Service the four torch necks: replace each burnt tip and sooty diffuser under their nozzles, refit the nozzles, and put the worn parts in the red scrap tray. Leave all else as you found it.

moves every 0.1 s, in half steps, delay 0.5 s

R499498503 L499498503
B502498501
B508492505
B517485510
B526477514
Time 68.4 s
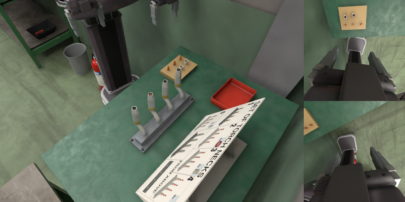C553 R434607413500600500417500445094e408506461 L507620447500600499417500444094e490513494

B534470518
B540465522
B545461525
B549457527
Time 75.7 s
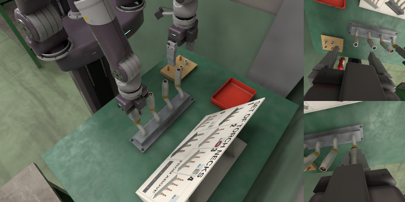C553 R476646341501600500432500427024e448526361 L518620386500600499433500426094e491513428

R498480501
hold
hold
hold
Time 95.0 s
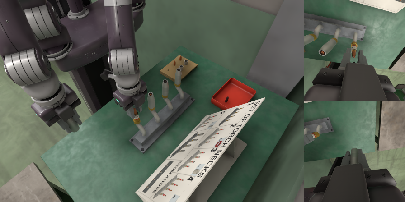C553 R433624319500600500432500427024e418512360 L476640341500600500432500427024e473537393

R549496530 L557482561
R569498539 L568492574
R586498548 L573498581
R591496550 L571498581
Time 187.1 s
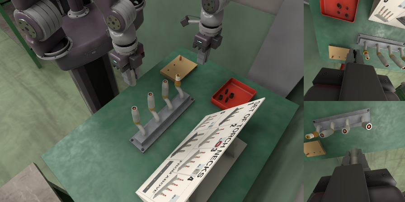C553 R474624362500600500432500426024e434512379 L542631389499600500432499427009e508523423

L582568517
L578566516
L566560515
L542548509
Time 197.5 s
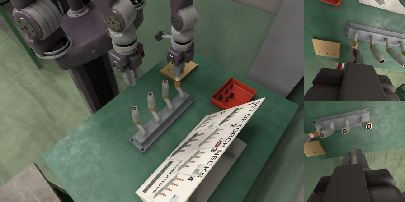C553 R474624362500600500432500426024e434512379 L517640384500600499432499426009e498523415

L499500503500500500515
L499498503
hold
L498494501
L498484501
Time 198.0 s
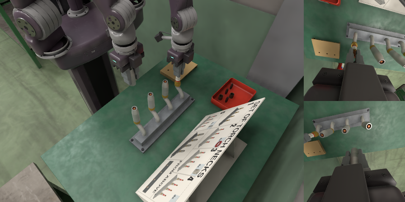C553 R474624362500600500432500426024e434512379 L517641384500600499432499427009e498524415

R499498503 L499470503
R509498507 L502450506
R523498514 L509438512
R547498526 L525448529
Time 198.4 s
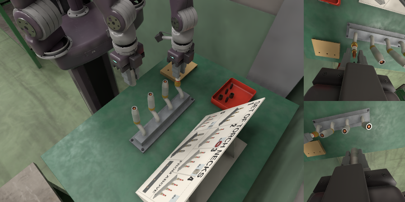C553 R474624362500600500432500426024e434512379 L518641384500600499432499427024e498524415

R569498539 L541468548
R583498546 L558486565
R591496550 L571494575502500499500
R591496550 L573498581
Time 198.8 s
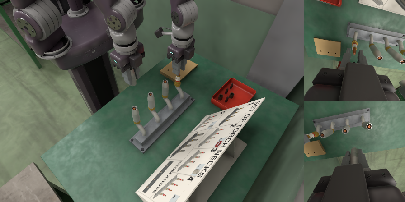C553 R476624363500600500432500426024e435512380 L518633385500600499432499427024e496518420

R590496548 L571500581
R581498545 L567500577
R572500540 L561498571
R558510533 L545498553
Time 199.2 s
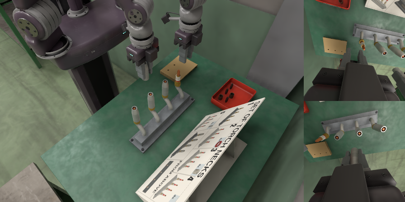C553 R488624369499600500432499426024e443515382 L526627393500600499432499427024e498515426

R544524523 L529498534
R524540512 L512498514
R509548505 L501498504
R498546501
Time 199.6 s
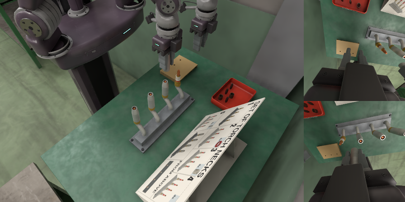C553 R506624379499600500432499426024e454521386 L541627410500600499432499427024e506515435

R497536499
R497524499
R498512501
R496504501
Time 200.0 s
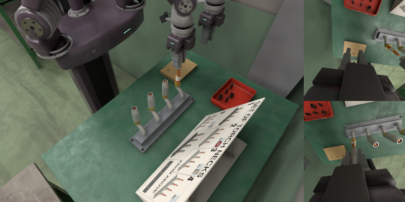C553 R517629384499600500432500426024e462528388 L548627418500600499432499427024e509516438

hold
R496498500
hold
hold
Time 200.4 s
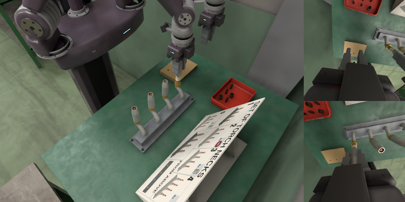C553 R517638385500600500432500426024e465533388 L548627418500600500432500426024e509516438

hold
R497502499
R497506499
R496506500
R496504500
R498504501
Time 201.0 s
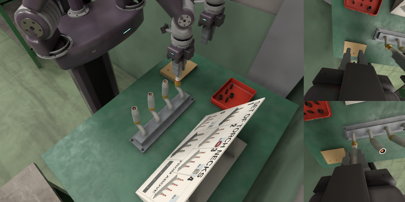C553 R517638385500600500432500426024e466533388 L548627418500600500432500426024e509516438

R498504501
R498502501
hold
hold
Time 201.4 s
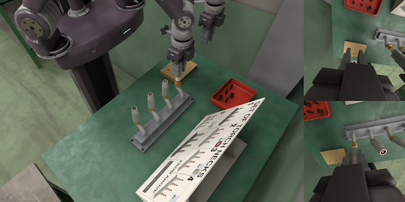C553 R517640384500600500432500426024e466534388 L548627418500600500432500426024e509516438

hold
R496510500
R497522499
R497526499
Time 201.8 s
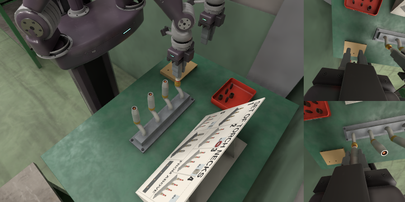C553 R517641385500600500432500426024e467534388 L548627418500600500432500426024e509516438

R497522499
R498518501
R496514501
R496514501
R497520499
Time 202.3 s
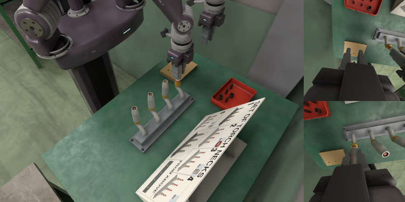C553 R517643385500600500432500426024e468536388 L548627418500600500432500427024e509516438

R497522499
R497524499
R497520499
R497516499
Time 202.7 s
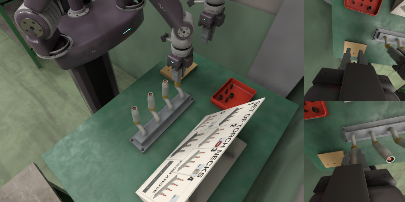C553 R517648385500600500432500426024e469539387 L548627418500600500432500427024e509516438

R497506499
R497496499
R497494499
hold
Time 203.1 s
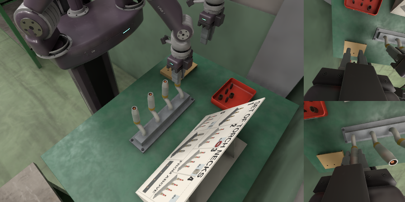C553 R517650385500600500432500426024e470540387 L548627418500600500432500426024e510516438

hold
R498496501499500498517
R498498501
hold
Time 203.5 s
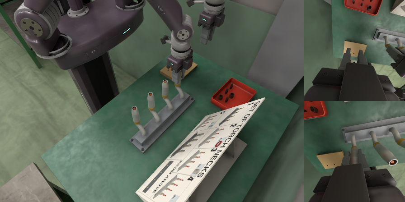C553 R517650385500600500432500426024e470540387 L548628418500600500432500426024e510516438

R496498500
R496486500
R496470500
R496444500
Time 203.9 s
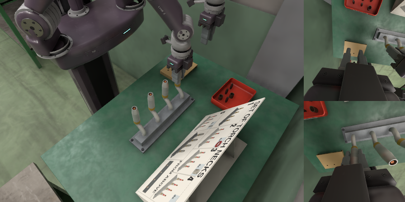C553 R517650385500600500432500426026e470540387 L548627418500600500432500426024e509516438

R496422500
R491410499
R483412496
R461426488
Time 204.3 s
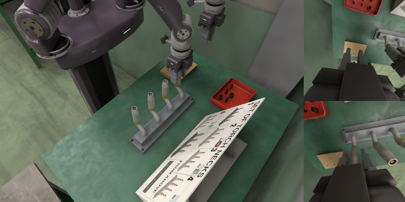C553 R517648384501600500432500426041e469538388 L548628418500600500432500427024e509516438

R439438481
R425446478
R424454477
R439466481
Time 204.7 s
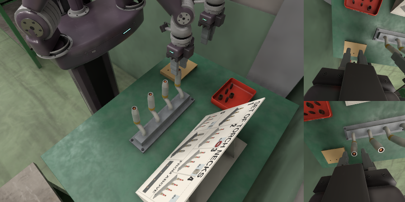C553 R517634384501600500432501426041e463530388 L548627418500600500432500427024e509516438

R461480490
R481490495
hold
hold
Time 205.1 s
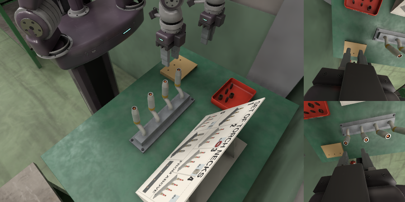C553 R506621381501600500432501426041e451519387 L548627418500600500432500427024e509516438

hold
hold
hold
hold
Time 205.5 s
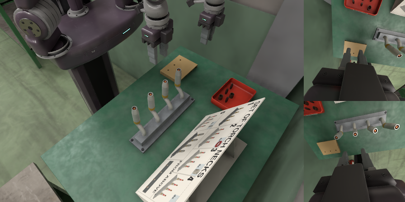C553 R498616379501600500432501426041e443514386 L548627418500600500432500426024e510516438

hold
hold
hold
hold
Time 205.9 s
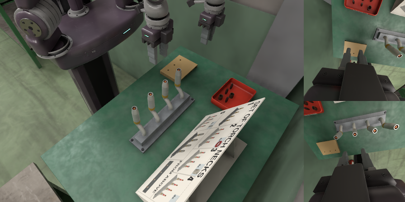C553 R497616378501600500432500426041e443514386 L548627418500600500432500427024e509516438

hold
hold
hold
hold
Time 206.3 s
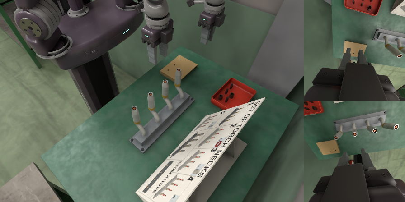C553 R498616378501600500432500426041e444514386 L548627418500600500432500427024e509516438

done
